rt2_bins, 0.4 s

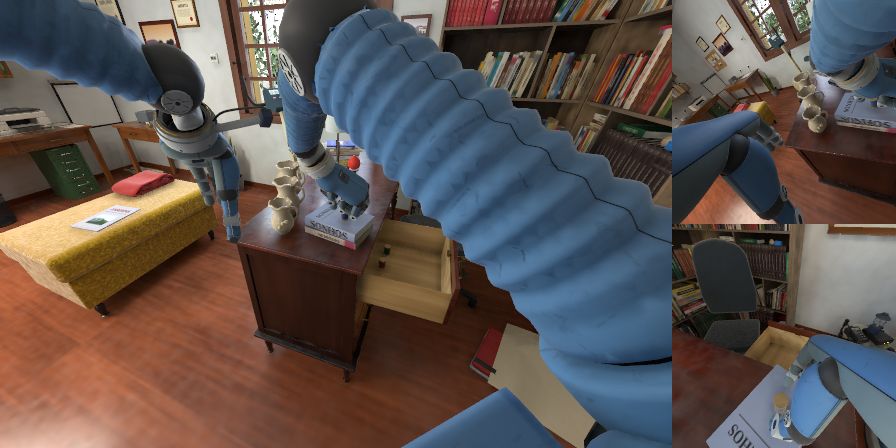R 827 -377 302, 45 -11 -89, -57 -80 -19, 39, tips 26 30 198, 26 120 200, 10 70 119, -18 65 106. L 680 -5 439, 0 0 -100, -100 0 0, 154, tips 26 17 196, 37 -167 198, 7 -168 200, -22 -169 194. Camera 104 -35 732, 78 -33 -53, -38 -92 0

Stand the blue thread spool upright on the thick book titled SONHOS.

0 109 120 167 128 128 128 191 128 128 128 128 128 128 128 128 128 128 128 128 128 128 128 128 128 128 0 128 128 128 128 128 128 128 128 128 128 128 128
